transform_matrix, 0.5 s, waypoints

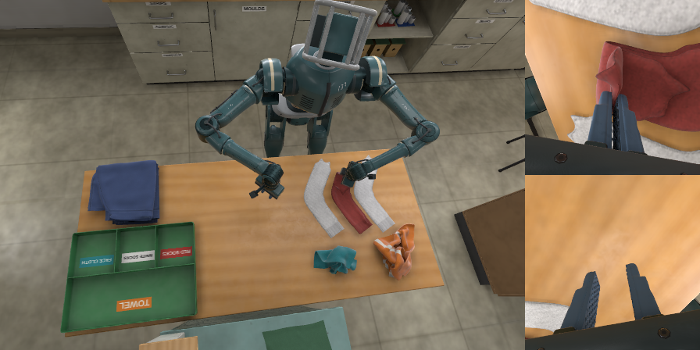R 448 -247 161, 0 0 -100, -70 -72 0, 30. L 361 155 67, -28 15 -95, 83 -45 -32, 4. Base. Camera 833 -403 1323, -37 12 -92, 11 99 8
right matrix: 0.718 -0.696 0.003 0.448 -0.696 -0.718 -0.003 -0.247 0.005 0.000 -1.000 0.161; gripper: 0.030
left matrix: 0.473 0.835 -0.282 0.361 0.881 -0.449 0.150 0.155 -0.002 -0.320 -0.948 0.067; gripper: 0.004
base: 0.000 0.000 0.000

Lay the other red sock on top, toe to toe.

left matrix: 0.479 0.778 -0.407 0.387 0.878 -0.428 0.215 0.140 -0.007 -0.460 -0.888 0.041; gripper: 0.005
